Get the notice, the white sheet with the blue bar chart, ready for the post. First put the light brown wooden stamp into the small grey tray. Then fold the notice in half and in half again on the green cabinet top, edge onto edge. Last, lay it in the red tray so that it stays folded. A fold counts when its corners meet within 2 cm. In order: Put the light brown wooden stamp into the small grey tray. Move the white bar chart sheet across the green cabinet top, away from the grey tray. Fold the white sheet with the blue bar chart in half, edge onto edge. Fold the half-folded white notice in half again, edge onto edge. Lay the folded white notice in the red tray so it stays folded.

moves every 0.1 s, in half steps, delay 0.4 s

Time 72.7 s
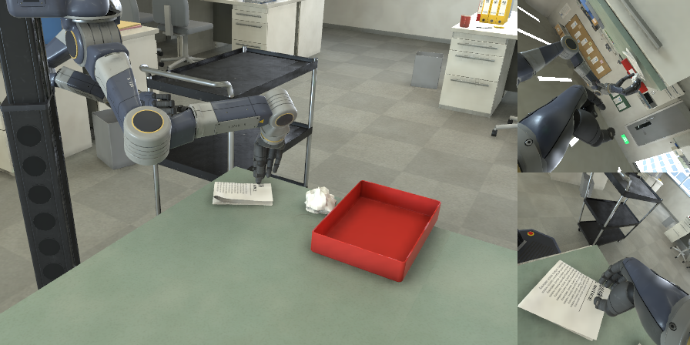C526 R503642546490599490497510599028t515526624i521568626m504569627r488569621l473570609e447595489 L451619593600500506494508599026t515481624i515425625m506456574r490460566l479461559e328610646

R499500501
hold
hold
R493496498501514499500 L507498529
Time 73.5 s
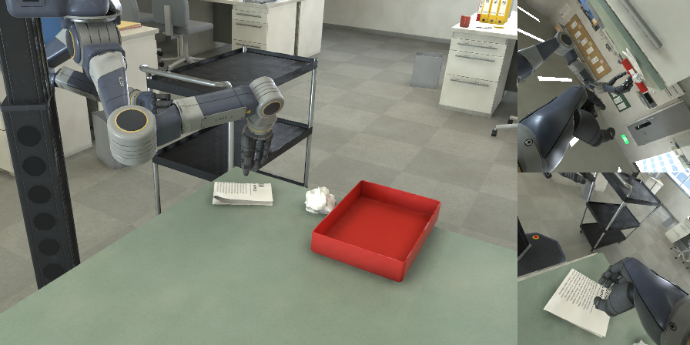C526 R496637544489599490498510599026t515526624i521567626m504567625r487568621l473570609e441593484 L451619594600500506494509599026t515481624i515425625m506456574r490460566l479461559e328610645

R488498492501534499500 L523492563
R489500491501534499500 L526492563
R488500490501534499500e456512494 L526492563
R486498491501534499500e455510496 L526492563
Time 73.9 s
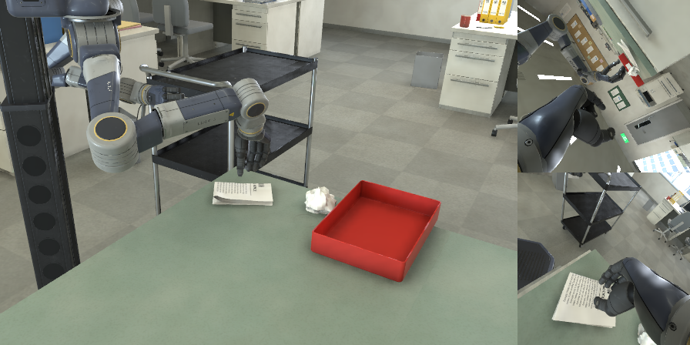C526 R494637542488599494525509597026t515526624i521567626m504567625r487568621l473570609e432596482 L457618607600499505495509599026t515481624i515425625m506456574r490460566l479461559e332614655

R486498491501534499500e456512500 L525492562
R486500491501532499500e456514503 L525492562
R486500491501532499500e457514504 L523490563
R486500491501534499500e457514507 L523492563
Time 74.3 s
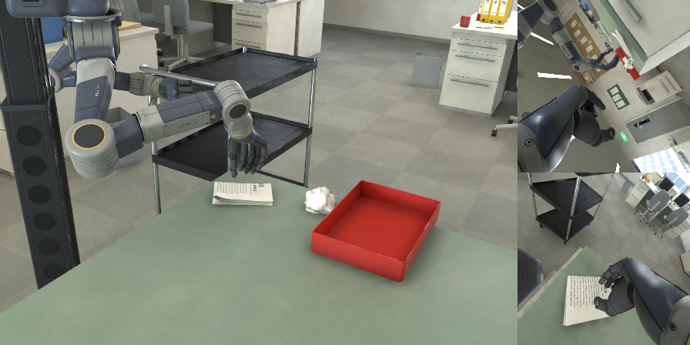C526 R491637540488599498549507587026t515526624i521567626m504567625r487568621l473570609e422599481 L463616621600500505495509599026t515481624i515425625m506456574r490460566l479461559e336616662

R488498490501534499500e459514508 L523494557
R488498490501534499500e460516510 L514496536
R488498490501532499500e463514510
R486500491501530499500e466512510
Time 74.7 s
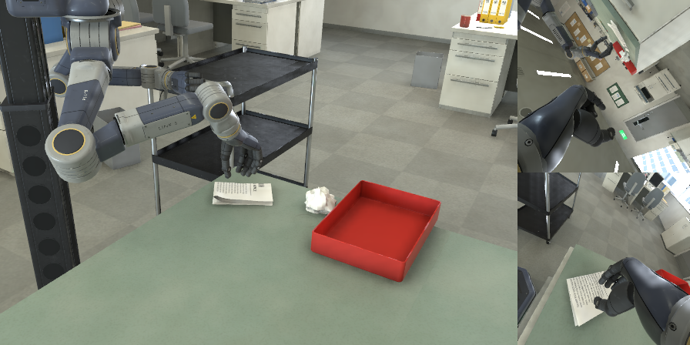C526 R489637538489599503570506571026t515526624i521567626m504567625r487568621l473570609e412602482 L469614635600500505495508599026t515481624i515425625m506456574r490460566l479461559e340619664

R490498493501528499500e477458472
R492498494500520500500e491412446
R493500496500510500500e497436465
hold
